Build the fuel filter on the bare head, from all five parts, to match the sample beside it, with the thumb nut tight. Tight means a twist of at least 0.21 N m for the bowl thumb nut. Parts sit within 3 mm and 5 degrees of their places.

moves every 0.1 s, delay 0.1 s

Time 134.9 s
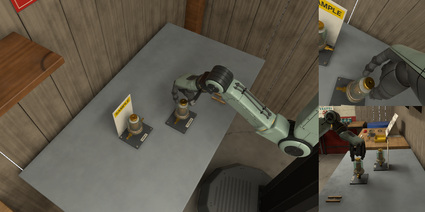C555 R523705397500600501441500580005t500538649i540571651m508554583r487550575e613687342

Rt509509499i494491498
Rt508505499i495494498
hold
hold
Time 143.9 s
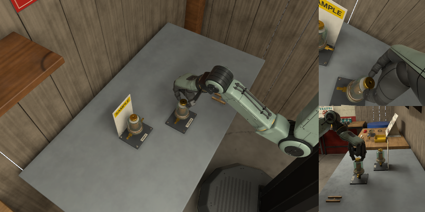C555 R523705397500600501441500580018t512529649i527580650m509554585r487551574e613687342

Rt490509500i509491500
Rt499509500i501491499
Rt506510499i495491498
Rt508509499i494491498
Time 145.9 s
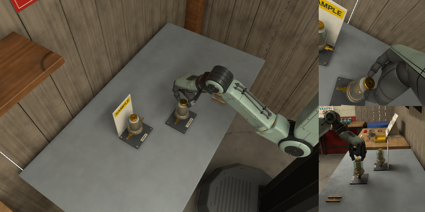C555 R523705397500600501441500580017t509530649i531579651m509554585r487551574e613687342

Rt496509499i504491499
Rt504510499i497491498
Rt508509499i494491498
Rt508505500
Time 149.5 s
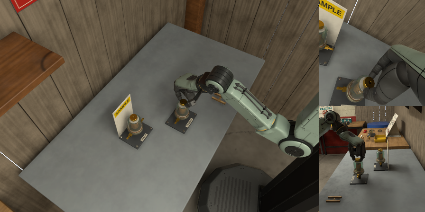C555 R523705397500600501441500580018t519530649i521579650m509554585r487551574e613687342

Rt485504500i514496500
Rt483509500i515492500
Rt489510500i511491500
Rt498509499i503492499
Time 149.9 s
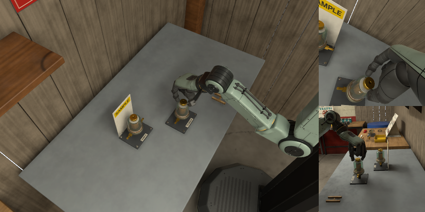C555 R523705397500600501441500580011t502534649i537575650m509554585r487551574e613687342

Rt505510499i496491498
Rt508509499i494490498
Rt508505500i495494499
Rt508504500i495495498
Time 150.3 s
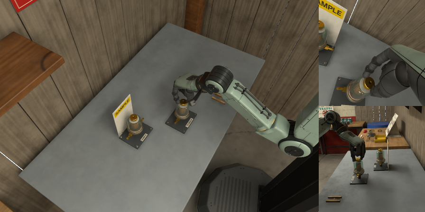C555 R523705397500600501441500580000t502542649i537568650m509554585r487551574e613687342

Rt509503500i494495498
Rt510503499i494495497
Rt511504499i493495498
Rt512505498i493495497
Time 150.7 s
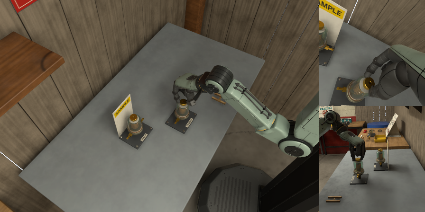C555 R523705397500600501441500580006t507537649i532572650m509554585r487551574e613687342

Rt512506498i493494497
Rt511507498i493493497
Rt509508498
Rt504499500i497502500
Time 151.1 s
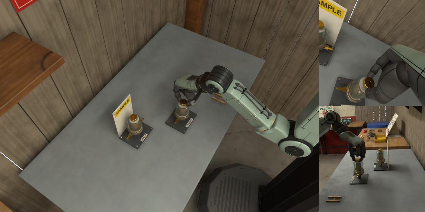C555 R523705397500600501441500580013t516533649i522576650m509554585r487551574e613687342

Rt502496499i499505500
Rt501496500i501505500
Rt495498500i505502500
Rt488502500i512498500
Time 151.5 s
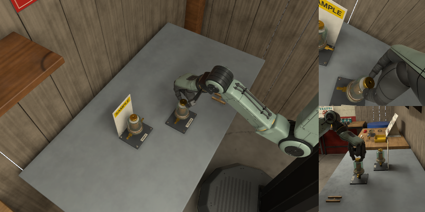C555 R523705397500600501441500580019t519529649i521580650m509554585r487551574e613687342

Rt483507500i515493500
Rt486509500i514491500
Rt494509500i506492500
Rt502510500i498491499
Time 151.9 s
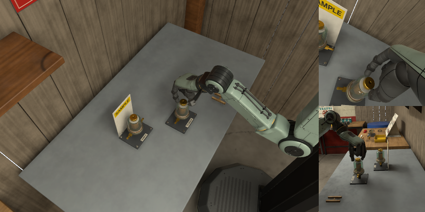C555 R523705397500600501441500580009t500536649i539573650m509554585r487551574e613687342

Rt508510499i494490498
Rt509506500i495493498
Rt508504500i495494498
Rt509504500i495495498
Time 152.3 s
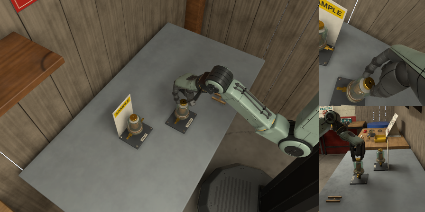C555 R523705397500600501441500580001t503541649i537569650m509554585r487551574e613687342

Rt509504499i494495497
Rt510504498i493496497
Rt511504498i492495497
Rt512505499i492495498
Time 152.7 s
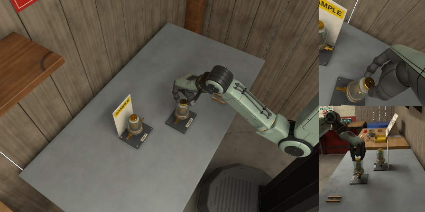C555 R523705397500600501441500580008t508537649i531573650m509554585r487551574e613687342

Rt512507499i494493498
Rt510508498i495493498
Rt505499500i496501500
Rt503497499i498503499
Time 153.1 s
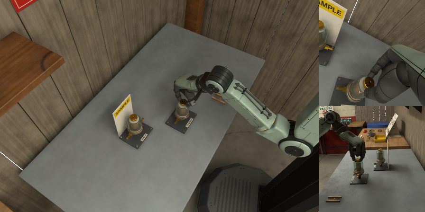C555 R523705397500600501441500580013t517533649i522576650m509554585r487551574e613687342

Rt502496500i500505500
R500500500t498497500i503503500
Rt490500500i509500500
Rt484505500i515495500
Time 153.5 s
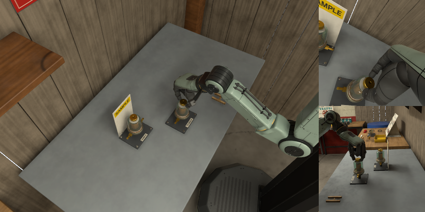C555 R523705397500600501441500580019t518529649i523580650m509554585r487551574e613687342

Rt483509500i515492500
Rt490510500i509492500
Rt500510499i501491499
Rt507510499i495490498
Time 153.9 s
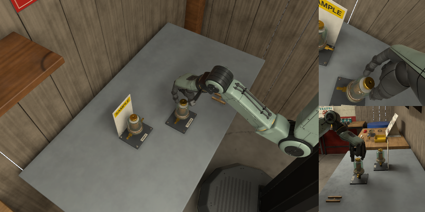C555 R523705397500600501441500580006t499538649i539572650m509554585r487551574e613687342

Rt508509499i494491498
Rt508504500i495494498
Rt508503500i495495498
Rt509503500i494495498
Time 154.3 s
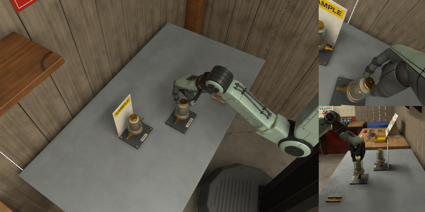C555 R523705397500600501441500580002t503541649i536569650m509554585r487551574e613687342

Rt510503499i493495497
Rt511504498i493495497
Rt512505498i493495497
Rt512506498i493494497
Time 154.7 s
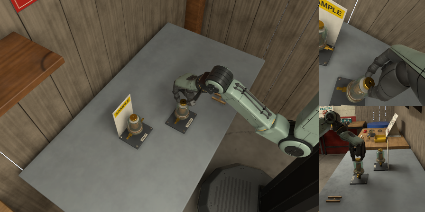C555 R523705397500600501441500580009t509536649i529574650m509554585r487551574e613687342

Rt511507498i494493498
hold
Rt503499500i498502500
Rt502496500i500505500
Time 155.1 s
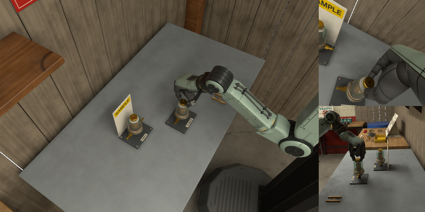C555 R523705397500600501441500580013t518533649i521576650m509554585r487551574e613687342

Rt500496500
Rt494498500i506502500
Rt487503500i513497500
Rt483508500i516492500
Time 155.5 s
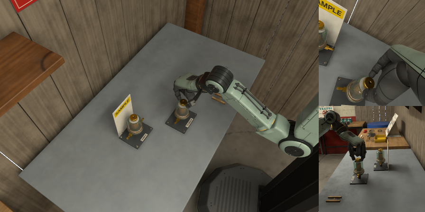C555 R523705397500600501441500580019t515529649i525580650m509554585r487551574e613687342

Rt487510500i512491500
Rt495509499i504492499
Rt504510499i497491498
Rt508509499i494490498
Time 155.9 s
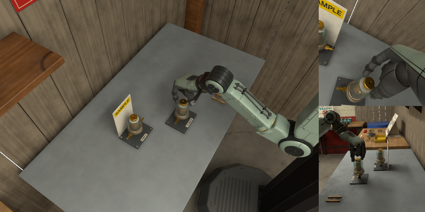C555 R523705397500600501441500580003t500540649i539570650m509554585r487551574e613687342

Rt508505501i495493499
Rt508504500i495494498
Rt509503500i495495498
Rt510503499i494495497
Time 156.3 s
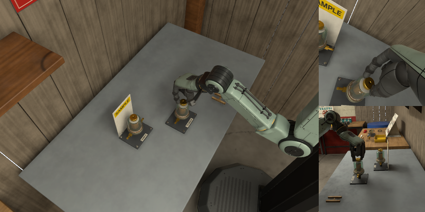C555 R523705397500600501441500580002t504540649i536570651m509554585r487551574e613687342

Rt511503499i493496497
Rt512504498i492495497
Rt512505498i492494497
Rt511507498i493493498
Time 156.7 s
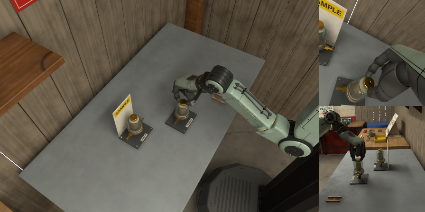C555 R523705397500600501441500580010t511535649i528575650m509554585r487551574e613687342

Rt510508498
Rt504499500i497501500
Rt502497500i499504500
Rt501496500i500505500
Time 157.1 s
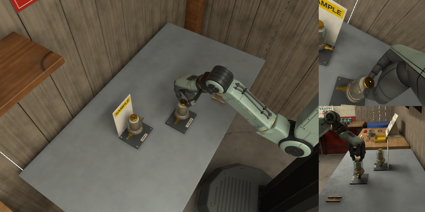C555 R523705397500600501441500580014t518532649i521577650m509554585r487551574e613687342

Rt497497500i504503500
Rt489501500i510499500
Rt483506500i515494500
Rt484509500i514491500
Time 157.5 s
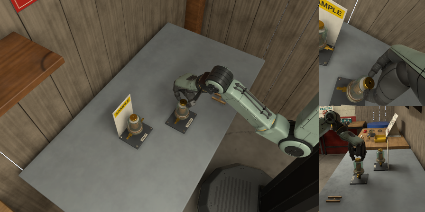C555 R523705397500600501441500580018t511530649i529579650m509554585r487551574e613687342

Rt493509499i508491499
Rt502510500i500491499
Rt507510499i495491498
Rt507509499i494491498
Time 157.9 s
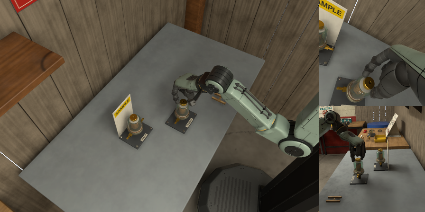C555 R523705397500600501441500580001t502541649i538569650m509554585r487551574e613687342

Rt508504500i495494498
Rt509503500i495495498
Rt510503500i494496498
Rt510504499i493496497
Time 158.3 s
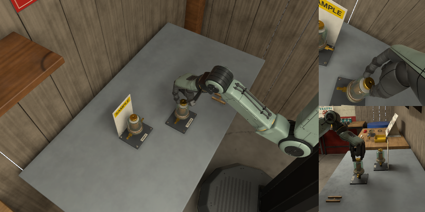C555 R523705397500600501441500580004t505539649i535570651m509554585r487551574e613687342

Rt511504498i492495497
Rt511505498i492494497
Rt511506498i493493498
Rt510508498i495493498
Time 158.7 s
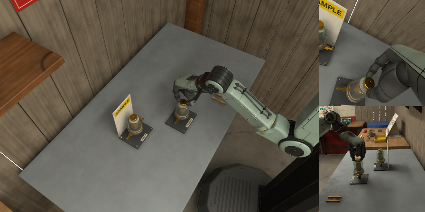C555 R523705397500600501441500580011t513534649i526575650m509554585r487551574e613687342

Rt508509498
Rt503498500i498503500
Rt501495500i499505500
Rt499496500i502505500
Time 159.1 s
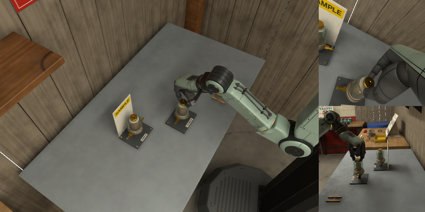C555 R523705397500600501441500580015t518531649i521577650m509554585r487551574e613687342

Rt492499500i508501500
Rt486504500i514496500
R500501500t483509500i515492500
Rt489510499i510491499
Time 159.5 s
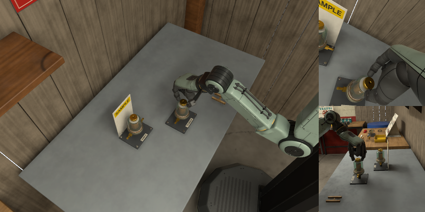C555 R523705397500600501441500580016t507531649i532578651m509554585r487551574e613687342

Rt498510499i503492499
Rt505509499i496491498
Rt508509500i494491498
Rt508505501i495494499
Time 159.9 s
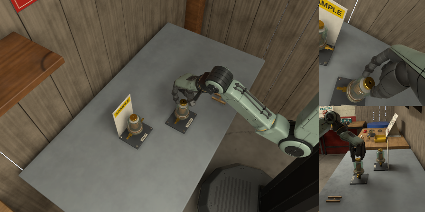C555 R523705397500600501441500580001t502541648i537569650m509554585r487551574e613687342

Rt508504500
Rt509503500i495495498
Rt510503499i494495497
Rt511504498i492495497
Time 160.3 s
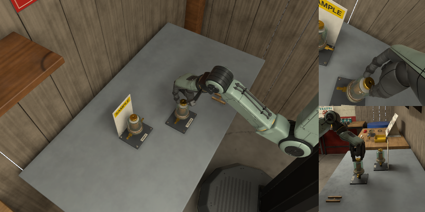C555 R523705397500600501441500580004t505539649i535571651m509554585r487551574e613687342

Rt512505498i492495497
Rt512506498i493494498
Rt511507498i494493498
Rt510508498i496493498
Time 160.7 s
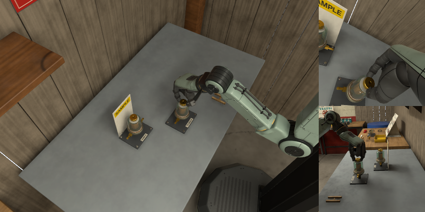C555 R523705397500600501441499580012t514533649i525575650m509554585r487551574e614687342

Rt504499500i496502500
Rt502496500i499505500
Ri500505500
Rt495498500i505503500
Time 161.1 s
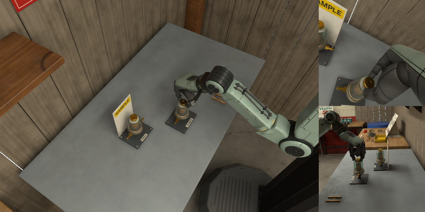C555 R523705397500600501441499580017t519530649i521579650m509554585r487551574e614687342

Rt488502500i512498500
Rt483507500i516493500
Rt485509500i513491500
Rt494509499i506491499
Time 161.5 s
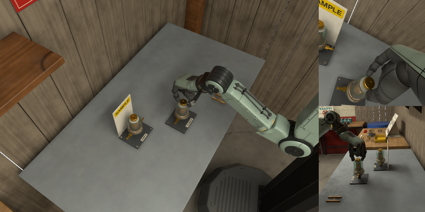C555 R523705397500600501441500580013t504533649i536576651m509554585r487551574e613687342

Rt503510499i498491498
Rt508510499i494491498
Rt508505500
Rt508504500i495494498
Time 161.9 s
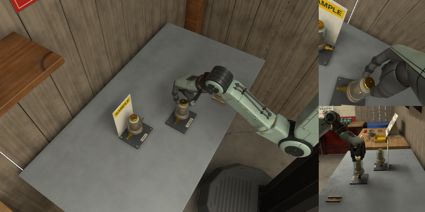C555 R523705397500600501441500580001t502542648i537569650m509554585r487551574e613687342

Rt509504500i495495498
Rt509504500i494495498
Rt510504499i493495498
Rt512504498i493495497
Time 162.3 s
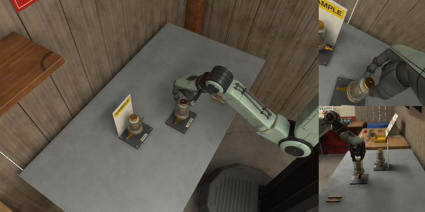C555 R523705397500600501441500580006t506538649i533572651m509554585r487551574e613687342

Rt512505498i492494497
Rt512507498i493494497
Rt510508498i495493498
Rt505500500i497501500
